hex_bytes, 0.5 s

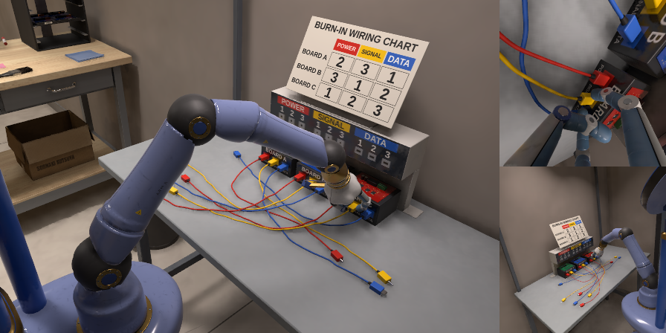R 288 664 873, 40 84 38, 65 -55 53, 33, tips 0 28 103, 20 11 147, -20 11 146. Base. Camera 1569, 1 53 85, 100 -3 0

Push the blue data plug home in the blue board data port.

8E56C14A181B7FF7E1C42800800800800800800800800800800800800
